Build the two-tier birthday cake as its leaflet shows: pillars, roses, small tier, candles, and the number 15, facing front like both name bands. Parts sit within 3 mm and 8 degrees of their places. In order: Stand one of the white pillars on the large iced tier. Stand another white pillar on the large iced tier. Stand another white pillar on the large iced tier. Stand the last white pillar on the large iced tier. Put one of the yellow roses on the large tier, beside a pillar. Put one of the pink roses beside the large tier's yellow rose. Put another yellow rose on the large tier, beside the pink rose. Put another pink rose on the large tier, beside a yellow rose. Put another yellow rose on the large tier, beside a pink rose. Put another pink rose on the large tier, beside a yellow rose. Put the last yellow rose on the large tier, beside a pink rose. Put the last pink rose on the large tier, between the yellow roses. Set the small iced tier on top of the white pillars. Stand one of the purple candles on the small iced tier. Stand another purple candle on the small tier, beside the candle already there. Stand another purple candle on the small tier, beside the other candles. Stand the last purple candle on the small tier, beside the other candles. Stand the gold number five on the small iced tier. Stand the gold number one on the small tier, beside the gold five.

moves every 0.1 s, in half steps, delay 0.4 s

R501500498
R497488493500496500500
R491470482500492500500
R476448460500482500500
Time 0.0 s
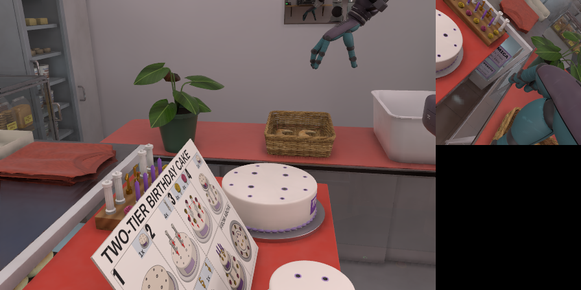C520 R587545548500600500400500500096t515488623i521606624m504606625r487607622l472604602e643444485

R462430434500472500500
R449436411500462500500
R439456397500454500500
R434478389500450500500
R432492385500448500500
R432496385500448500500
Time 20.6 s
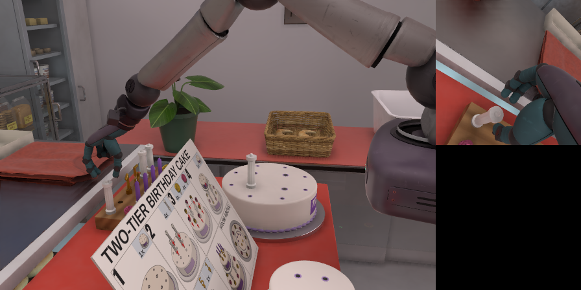C520 R428596468500600500402500522039t515520624i524574625m506574625r490540566l479539560e519490435

R503548499
R503534499
R503520502
hold
hold
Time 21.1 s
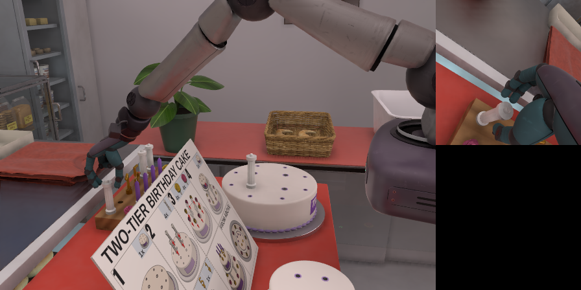C520 R428605469500600500402500522039t515520624i524574625m506574625r490540566l479539560e518495437

R503500499t500505500i500495500m500496500
hold
Ri500495500m500496500
Rt500504500i500495500m500496500
Rt500504500i500495500m500496500
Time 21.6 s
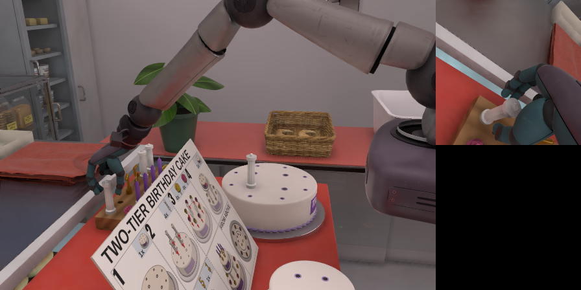C520 R428608469500600500402500522039t515520624i524574625m506574625r490540566l479539560e517498439

Rt500504500i500495500m500496500
Rt500504500i500495500m500496500
Rt500504500i500495500m500496500
Rt500504500i500495500m500496500
Rt500504500i500495500m500495500
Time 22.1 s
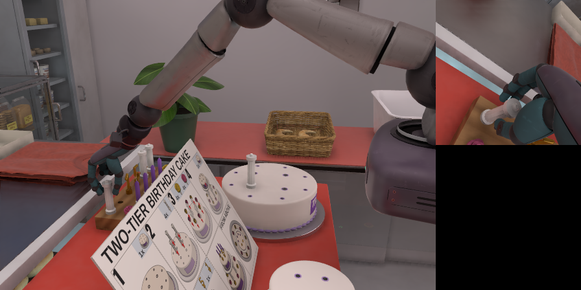C520 R428608468500600500402500522023t515528624i524565625m506566625r490540566l479539560e517498439

R502494501t500499500i499499500m500495500
R503482502t500502499i499498499m500499500
R504462501t500508498i499496499m500499499r500500499l500500499
R504428501t501514496i499494498m500497498r500500497l500500497
R510398499t501512497
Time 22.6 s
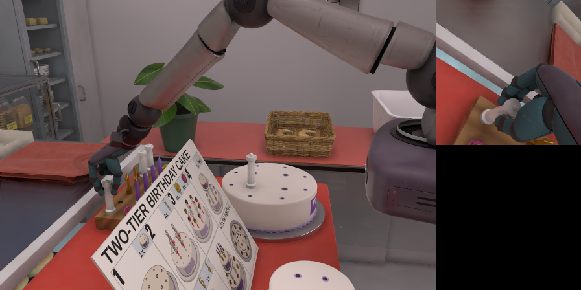C520 R428608468500600500402500522014t515531625i524559626m506561625r490540566l479539560e517498439

R532380502i499494498m500495498r500500497l501500497
R559376501t501511497r500500497l501501498
R585380501500498500500i499493498r500500497l501501498
R602386503t501513497m499494498r500500497l500500498
R610392501t502514496i498492497m499494497r500500497l500500498
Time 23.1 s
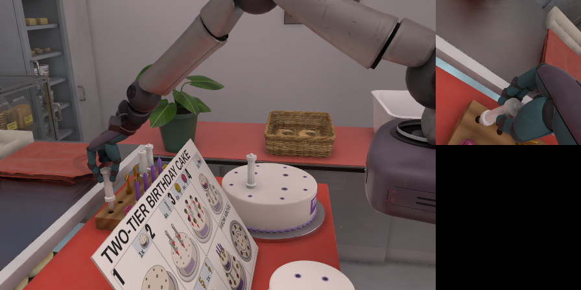C520 R429597469500600500402500522012t515533624i524559626m506560625r490540563l479540557e519492437

R614396501498498499500m499493497l500500498
R620402500t502514495r500501498l500501498e605410483
R626414502498498499500m500494497l500501498e608418483
R636440501e609430488
R642466503498498499500r499501499l500501499
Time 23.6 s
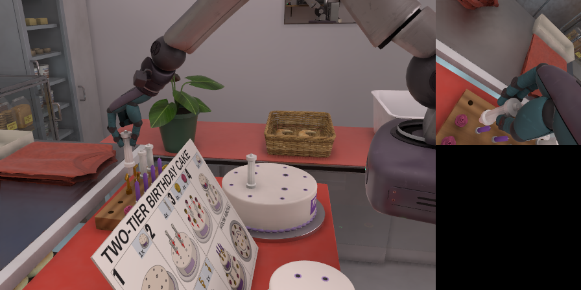C520 R446574469499600501402499521011t515533624i524558626m506560625r490540559l479540554e534470435

R646486504
R648496502
R649498500r500502499
R649500500500498500500
R648500502500496500500
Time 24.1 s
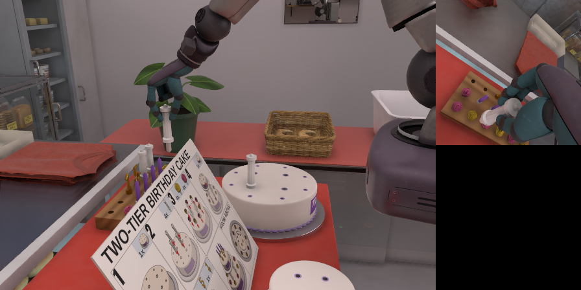C520 R471561469499600500402499520011t515533624i524558625m506560625r490541557l478542551e556454433

R648502502
R648504502
R647510499
R644528500499498497500e542490470
R637550500e528498497
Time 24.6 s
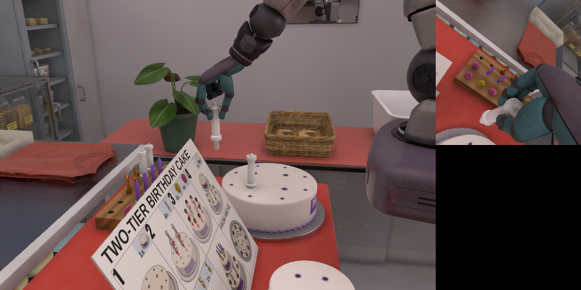C520 R500560470499600500402499519011t515533624i524558625m506560625r490543556l478542551e577447433

R621572501e522508536
R604588502500498500500e522520572
R572596500
R542596499
R520578499
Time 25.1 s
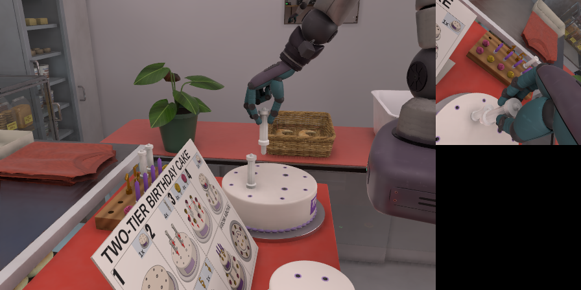C520 R528565470500600500402500518011t515533624i524558625m506560625r490543556l478542551e590444427

R508556498
R504530498
hold
hold
hold
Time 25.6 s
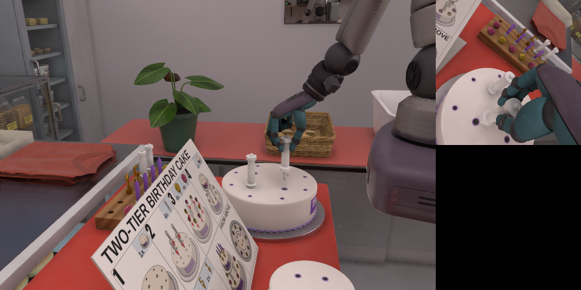C520 R539582470499600500401499517011t515533624i524558625m506560625r490543556l478542551e594450445

hold
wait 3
R498500499t500514496
hold
hold
hold
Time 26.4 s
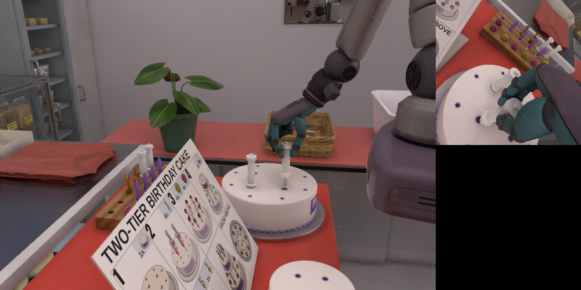C520 R540586470500600500401500517011t515533624i524558625m506560625r490543556l478542551e594452450

hold
R502502497
R502504494
R502508494t501509497i499495498m500495498
R502512494
R502514497i499495499
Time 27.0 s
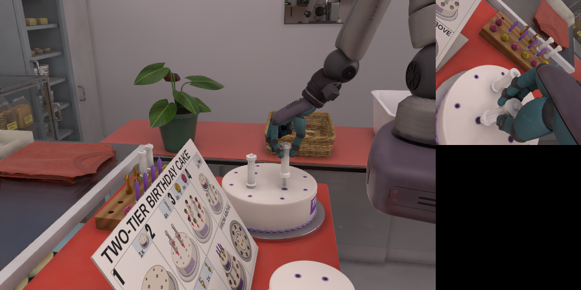C520 R539586470500600500401500517011t514533624i524558625m506560625r490543556l478542551e594452450

R501514498t501510497
R500512500
R500512500
R501514498
R501514498
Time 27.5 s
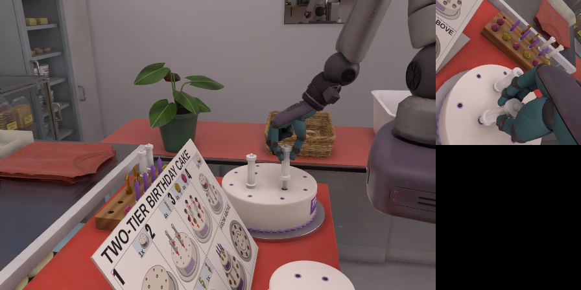C520 R540587469500600500401500517012t514533624i524558625m506560625r490543556l478542551e593453452

R501514498
R501514498
R501514498
R501512498
R501512498
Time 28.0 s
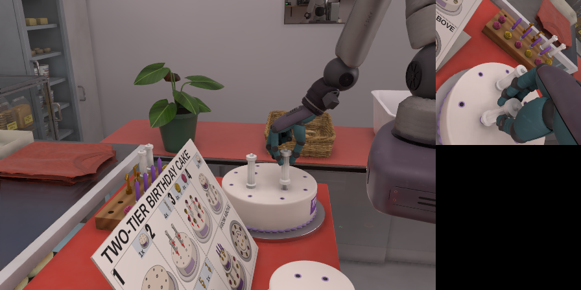C520 R539590469500600500401500517012t514533624i524558626m506560625r490543556l478542551e592455455

R501514498e482508509
R503512499e478506507
hold
hold
R501502498
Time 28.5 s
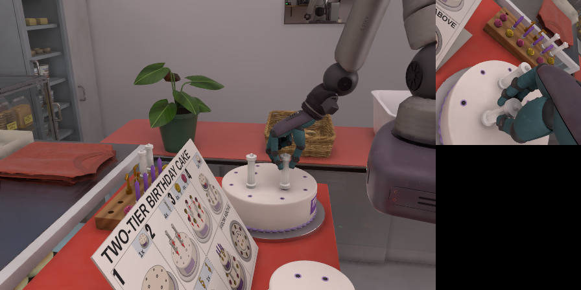C520 R539593469500600500401500517012t514533624i524558626m506560625r490543556l478542551e591457458

hold
Rt502512497i499494498m500494498
Rt502514496i499493497
R501500498t501508498i499496499m500496499
R501498498t500501500i499500500m500499500
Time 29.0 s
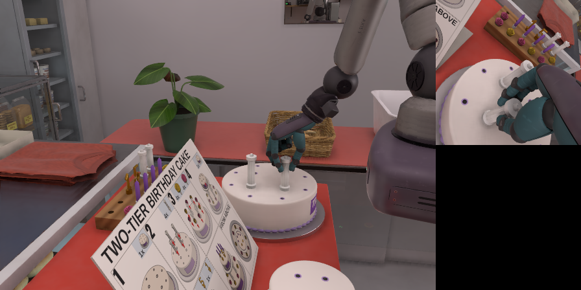C520 R540595469499600500401499517011t514533624i524558626m506560625r490543556l478542551e588458459

R501496498t500498500i500502500m500502500
R501494498t500496500i500504500m500504500
R501488498t500493500i500511500m500508500r500499501l500499501
R503476499t500488500i500515500m500513500r500499502l500500503
R497454501t500492500i500511500m500509500r500498506l500499504
R488424507500502500500r500499504l501497504
R468410515500506500500t501499500l501498505
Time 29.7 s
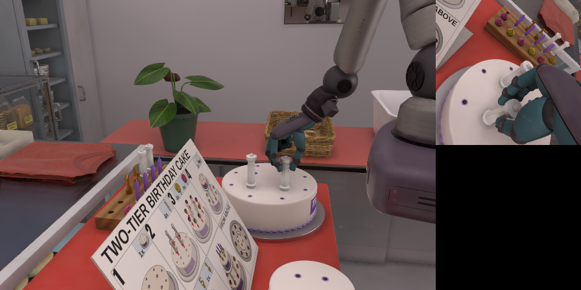C520 R539594469500600500401500517018t514529624i524561626m506563625r490543556l478542551e588458459

R440420532500510500500r500500502
R411444547500514500500
R389468558500518500500r500500502l500500502
R379486563500520500500r500500502
R374494563500520500500r500500502
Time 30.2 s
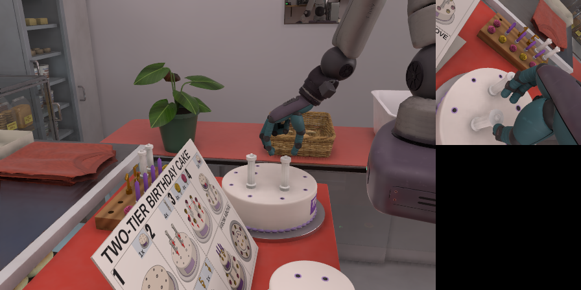C520 R537582471500600500402500518039t515520624i524574626m506574625r490541561l479539557e591451448

R374496563500520500500r500500502
R376496564500520500500
R376496564502520501500r500499501
R373498565502520501500
R373498565502520501500
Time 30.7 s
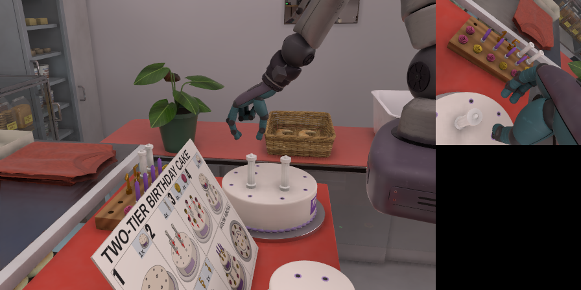C520 R515578482500600500405501530039t515520624i524574626m506574625r490541565l478539560e583452448

R376498564502520501500
R376496564502520501500
R376498564502520501500
R376504564502520501500
R378522561502520501500
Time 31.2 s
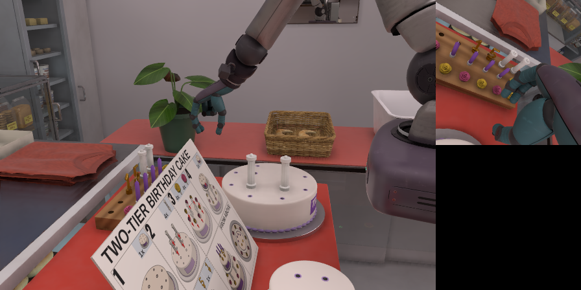C520 R490578496500600499409501542039t515520624i524574626m506574625r490540566l478539560e560458448

R381542560502520501500e385620481
R386562559502518501500
R393574556502518501500
R398580552502516501500
R412576545500516500500
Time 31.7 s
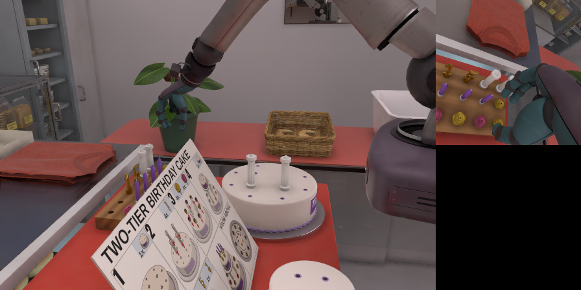C520 R465579509500600499416501554039t515520624i524574626m506574625r490540566l478539560e535472441

R436558532
R463536519
R486516510
hold
R502502501
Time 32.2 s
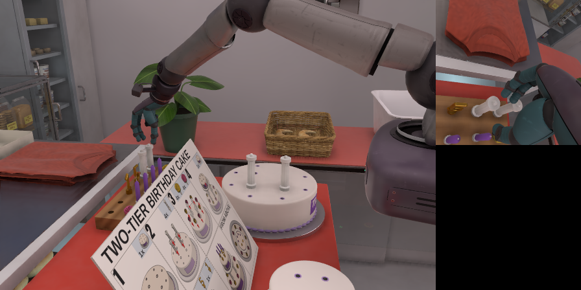C520 R444593519501600500423501564039t515520624i524574626m506574625r490540566l478539560e518500442

hold
hold
hold
hold
hold
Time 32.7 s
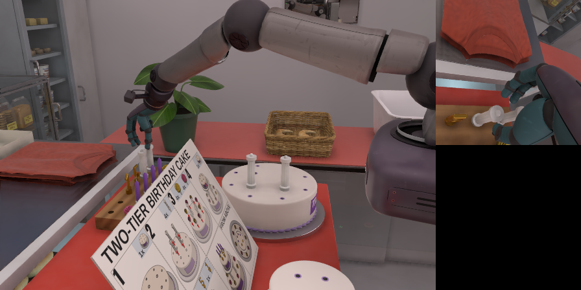C520 R440597521501600499424501565039t515520624i524574626m506574625r490540566l478539560e515510443

R504498501
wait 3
R503518499502502501500
R501538498
R501554498
R501554498
R504546501
R503532499
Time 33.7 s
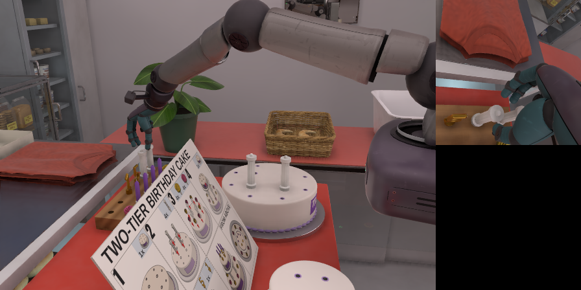C520 R440598521500600500424500565039t515520624i524574626m506574625r490540566l478539560e515510444

R503518499
R503508499
hold
Rt500505500i500494500m500495500
hold
